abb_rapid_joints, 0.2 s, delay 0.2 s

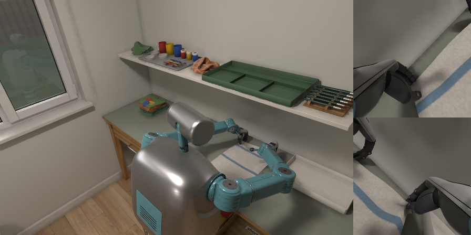R joints 86 21 -93 70 21 -45 75, 734 -99 851, 38 4 -93, 92 9 38, 0, tips 14 43 124, 22 48 125, 5 49 125. L joints 77 8 -56 43 33 -53 30, 745 126 818, 7 -1 -100, -99 8 -7, 28, tips 15 -26 124, 21 -68 125, 4 -68 125. Torso joints 232. Base. Camera -423 -614 1875, 54 66 -52, 74 -67 -9
T_ROB_R: MoveAbsJ [86.5,21.1,-92.6,69.9,21.5,-44.8,75.4], vmax, fine, tool0;
T_ROB_R: g_MoveTo 0.0;
T_ROB_R: Set_thumb [14.0,42.7,123.6];
T_ROB_R: Set_index [22.1,48.5,125.1];
T_ROB_R: Set_middle [4.9,48.8,125.2];
T_ROB_L: MoveAbsJ [76.5,8.1,-56.2,43.5,33.1,-53.5,29.5], vmax, fine, tool0;
T_ROB_L: g_MoveTo 27.5;
T_ROB_L: Set_thumb [14.5,-25.5,124.2];
T_ROB_L: Set_index [21.0,-67.9,125.3];
T_ROB_L: Set_middle [3.9,-68.1,125.4];
Set_torso [232.0];
Set_base [0.0,0.0,0.0];

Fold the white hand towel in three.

T_ROB_R: MoveAbsJ [86.5,21.0,-92.6,69.6,21.7,-44.7,75.2], vmax, fine, tool0;
T_ROB_R: Set_thumb [21.2,81.2,100.5];
T_ROB_R: Set_index [17.2,20.7,108.8];
T_ROB_R: Set_middle [5.0,35.2,116.8];
T_ROB_L: MoveAbsJ [76.4,7.4,-56.2,41.8,33.1,-52.4,29.1], vmax, fine, tool0;
T_ROB_L: g_MoveTo 27.4;
T_ROB_L: Set_thumb [16.2,-25.2,125.0];
T_ROB_L: Set_index [21.0,-67.5,125.3];
T_ROB_L: Set_middle [4.0,-67.7,125.3];
Set_base [-0.1,0.0,0.0];
